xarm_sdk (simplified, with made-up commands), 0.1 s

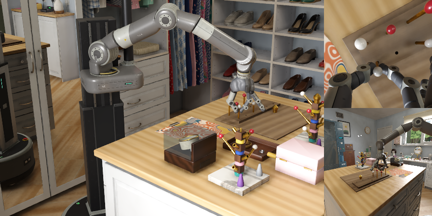R 399 582 73, -18 3 -98, 10 100 1, 3, tips 0 -16 176, 30 113 167, 0 11 178, -30 111 168. Base. Camera 2210 -429 823, -89 30 -34, 33 95 -2
arm.set_servo_cartesian([398.6, 581.9, 72.6, 179.2, -10.3, 174.5])
arm.set_gripper_position(18)
arm.move_thumb(0.0, -15.7, 175.7)
arm.move_index(30.3, 112.9, 166.6)
arm.move_middle(0.0, 10.8, 178.0)
arm.move_ring(-30.3, 111.0, 168.2)
base.move(0.0, 0.0, 0.0)

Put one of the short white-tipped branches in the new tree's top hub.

arm.set_servo_cartesian([398.7, 582.4, 86.7, 179.3, -10.4, 174.5])
arm.set_gripper_position(0)
arm.move_thumb(0.0, -10.1, 173.2)
arm.move_index(30.3, 105.5, 171.1)
arm.move_middle(0.0, 1.0, 173.9)
arm.move_ring(-30.3, 107.2, 171.0)
base.move(0.1, 0.0, 0.0)
